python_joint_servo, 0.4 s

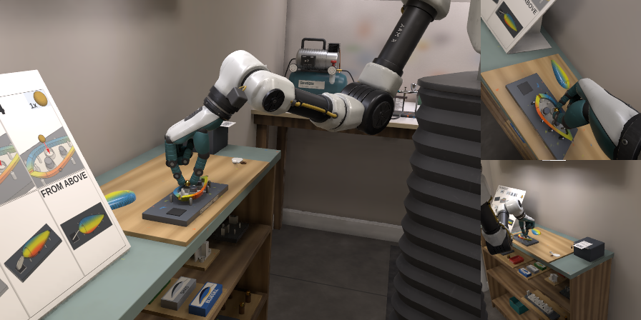R joints 22 10 86 -12 -76 36, 554 -358 54, 0 0 -100, 80 -60 0, 2, tips 15 33 125, 16 56 125, 7 44 71, -10 40 63, -21 40 57. Torso joints 422. Base. Camera 1061 358 352, -64 -71 -28, -75 66 3
arm.servo_j([0.377, 0.174, 1.499, -0.206, -1.327, 0.622])
arm.gripper.move(0.002)
arm.move_thumb(0.015, 0.033, 0.125)
arm.move_index(0.016, 0.056, 0.125)
arm.move_middle(0.007, 0.044, 0.071)
arm.move_ring(-0.010, 0.040, 0.063)
arm.move_little(-0.021, 0.040, 0.057)
torso.move(0.422)
base.move(0.000, 0.000, 0.000)

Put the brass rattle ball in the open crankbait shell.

arm.servo_j([0.378, 0.171, 1.493, -0.209, -1.322, 0.623])
arm.gripper.move(0.000)
arm.move_thumb(0.015, 0.035, 0.124)
arm.move_index(0.016, 0.054, 0.125)
arm.move_middle(0.006, 0.044, 0.071)
arm.move_ring(-0.010, 0.041, 0.063)
